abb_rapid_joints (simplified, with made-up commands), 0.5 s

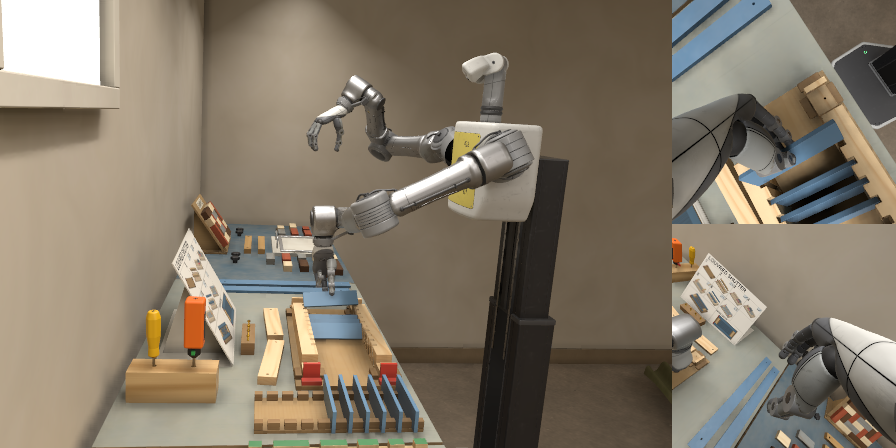R joints 40 77 -2 139 83 -97 51, 503 -323 1366, 0 1 -100, 98 21 0, 62, tips 12 12 134, 25 90 136, 6 89 136, -11 90 131. L joints 64 16 -83 92 67 -85 4, 498 -27 938, -9 66 -75, -2 75 66, 3, tips 17 -41 134, 26 -60 136, 7 -61 135, -12 -47 60. Torso joints 906. Base. Camera 748 1664 1475, -14 -97 -18, -99 14 6
T_ROB_R: MoveAbsJ [40.2,76.7,-1.8,139.1,82.9,-96.6,50.7], v10, fine, tool0;
T_ROB_R: g_MoveTo 61.5;
T_ROB_R: Set_thumb [12.2,11.8,134.0];
T_ROB_R: Set_index [24.9,89.7,135.7];
T_ROB_R: Set_middle [6.4,89.3,135.7];
T_ROB_R: Set_ring [-11.2,90.2,131.3];
T_ROB_L: MoveAbsJ [63.7,15.6,-83.2,92.1,66.9,-84.9,3.7], v10, fine, tool0;
T_ROB_L: g_MoveTo 3.4;
T_ROB_L: Set_thumb [16.9,-40.7,134.5];
T_ROB_L: Set_index [25.8,-59.9,135.9];
T_ROB_L: Set_middle [7.0,-60.7,135.1];
T_ROB_L: Set_ring [-11.5,-46.9,60.3];
Set_torso [905.6];
Set_base [0.0,0.0,0.0];

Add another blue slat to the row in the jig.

T_ROB_R: MoveAbsJ [40.3,76.6,-1.9,139.1,82.9,-96.6,50.7], v10, fine, tool0;
T_ROB_R: g_MoveTo 61.8;
T_ROB_R: Set_thumb [11.9,11.9,134.0];
T_ROB_R: Set_index [24.9,89.6,135.7];
T_ROB_R: Set_ring [-11.2,90.1,131.2];
T_ROB_L: MoveAbsJ [62.7,16.9,-84.9,93.6,63.8,-83.3,2.9], v30, fine, tool0;
T_ROB_L: g_MoveTo 0.0;
T_ROB_L: Set_thumb [17.9,-53.7,129.5];
T_ROB_L: Set_index [24.1,-52.2,133.2];
T_ROB_L: Set_middle [6.5,-55.0,132.5];
T_ROB_L: Set_ring [-11.6,-47.0,60.3];
